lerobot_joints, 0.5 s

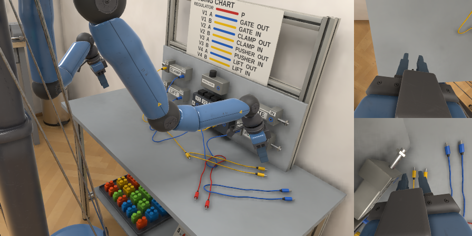R joints 13 22 71 -12 -71 29, 631 -384 66, 32 -27 -91, -65 -76 -1, 30. L joints 38 -8 122 15 -100 -45, 386 380 128, 34 -7 -94, -19 -98 0, 25. Torso joints 763. Base. Camera -245 -858 702, 59 65 -48, 77 -64 8
{"right_j1.pos": 12.8, "right_j2.pos": 22.3, "right_j3.pos": 71.2, "right_j4.pos": -11.6, "right_j5.pos": -71.4, "right_j6.pos": 29.3, "right_grip.pos": 31, "left_j1.pos": 38.0, "left_j2.pos": -8.0, "left_j3.pos": 121.9, "left_j4.pos": 15.3, "left_j5.pos": -99.9, "left_j6.pos": -44.5, "left_grip.pos": 27, "t1.pos": 763.1, "forward.pos": 0.0, "left.pos": 0.0, "turn_left.pos": 0.0}

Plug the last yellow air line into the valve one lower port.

{"right_j1.pos": 12.4, "right_j2.pos": 23.0, "right_j3.pos": 65.5, "right_j4.pos": -12.8, "right_j5.pos": -66.7, "right_j6.pos": 31.2, "right_grip.pos": 31, "left_j1.pos": 37.9, "left_j2.pos": -8.0, "left_j3.pos": 121.9, "left_j4.pos": 15.3, "left_j5.pos": -99.9, "left_j6.pos": -44.5, "left_grip.pos": 27, "t1.pos": 763.1, "forward.pos": 0.0, "left.pos": 0.0, "turn_left.pos": 0.0}
